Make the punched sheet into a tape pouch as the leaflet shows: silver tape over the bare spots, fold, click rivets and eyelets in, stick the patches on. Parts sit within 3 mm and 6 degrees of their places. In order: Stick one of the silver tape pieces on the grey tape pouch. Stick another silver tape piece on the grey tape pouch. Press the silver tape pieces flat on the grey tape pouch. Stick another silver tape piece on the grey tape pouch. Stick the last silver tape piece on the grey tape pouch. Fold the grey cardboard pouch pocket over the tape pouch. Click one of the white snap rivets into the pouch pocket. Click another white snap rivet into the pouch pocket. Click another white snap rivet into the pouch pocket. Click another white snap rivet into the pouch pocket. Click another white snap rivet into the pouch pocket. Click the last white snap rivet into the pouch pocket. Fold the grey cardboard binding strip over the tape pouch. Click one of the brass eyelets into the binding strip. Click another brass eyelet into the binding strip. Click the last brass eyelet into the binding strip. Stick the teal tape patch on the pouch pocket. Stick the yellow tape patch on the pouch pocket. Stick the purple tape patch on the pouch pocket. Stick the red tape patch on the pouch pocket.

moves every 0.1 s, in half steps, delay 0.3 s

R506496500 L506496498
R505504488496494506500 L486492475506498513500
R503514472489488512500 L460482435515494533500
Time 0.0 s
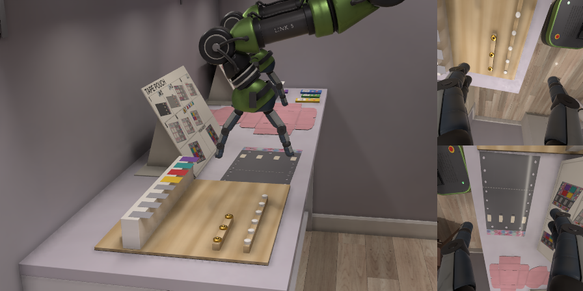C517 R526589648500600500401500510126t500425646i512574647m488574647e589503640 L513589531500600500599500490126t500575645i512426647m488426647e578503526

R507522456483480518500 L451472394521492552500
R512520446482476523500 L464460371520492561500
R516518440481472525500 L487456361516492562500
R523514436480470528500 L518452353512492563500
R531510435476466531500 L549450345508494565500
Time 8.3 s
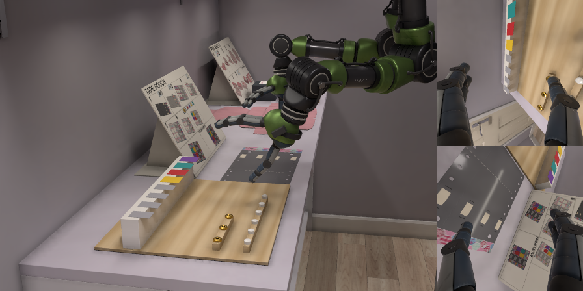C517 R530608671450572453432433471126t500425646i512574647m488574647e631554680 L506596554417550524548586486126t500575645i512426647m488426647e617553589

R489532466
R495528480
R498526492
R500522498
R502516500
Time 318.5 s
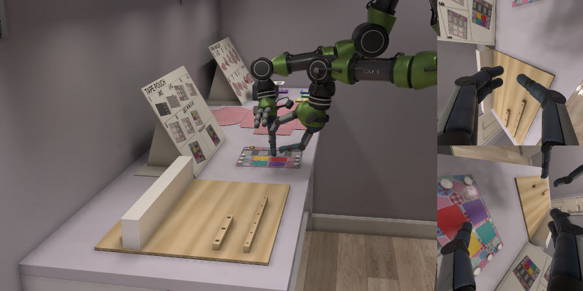C517 R532619654492559420468422446126t500425645i512574647m488574647e614550681 L536610610427567514566574488023t500521645i512480647m488480647e632546552

R533440595482500503500
R537448613480500503500
R538460623480500501500
R538466621482498501500
R535472605484498502500
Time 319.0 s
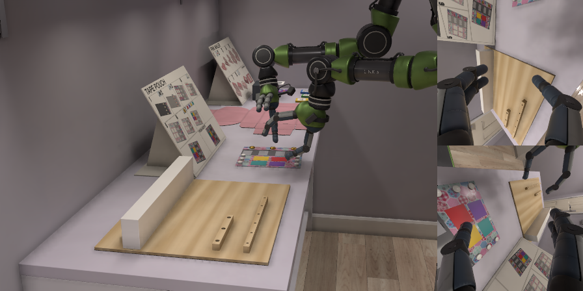C517 R535608663491554416469419451126t500425645i512574647m488574647e618551684 L536610610427567514566574488076t500548645i512454647m488454647e632546552

R529476587488498502500
R522482565492500500500
R517486547
R509492526
hold
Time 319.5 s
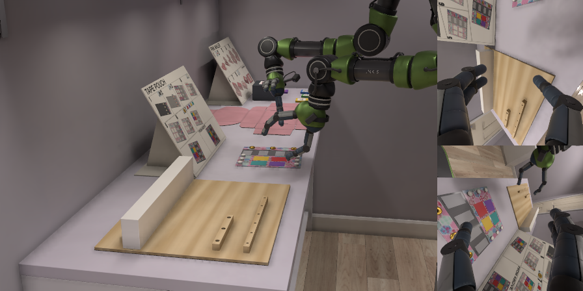C517 R542600688490542410470412462126t500425645i512574647m488574647e619550692 L536610611427567514566574488078t500549645i512453647m488453647e632546552

R502498502
hold
hold
hold
hold
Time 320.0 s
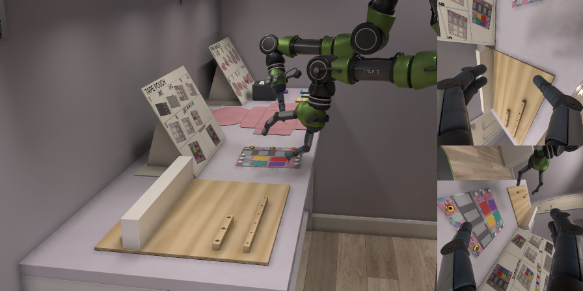C517 R544599694490541409470412464126t500425645i512574647m488574647e618550694 L536610610427567514566574488078t500549645i512453647m488453647e632546552

hold
hold
hold
hold
hold
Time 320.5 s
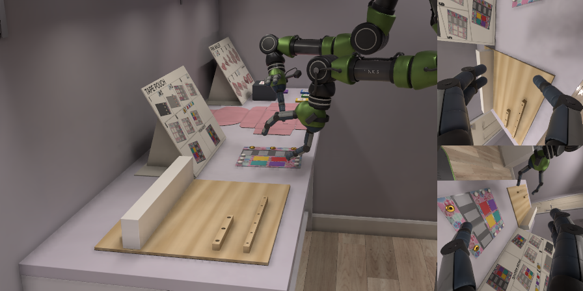C517 R544598694490541409470412464126t500425645i512574647m488574647e618550694 L536610610427567514566574488078t500549645i512453647m488453647e632546552

hold
hold
hold
hold
hold
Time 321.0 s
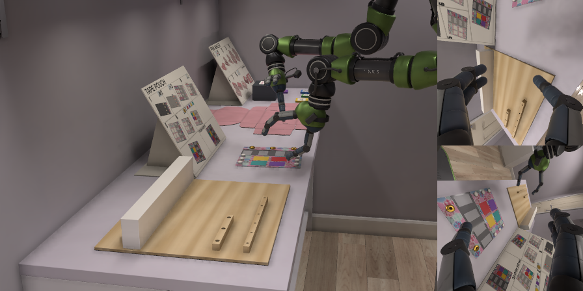C517 R544598694490541409470412464126t500425645i512574647m488574647e618550694 L536610610427567514566574488078t500549645i512453647m488453647e632546552

done
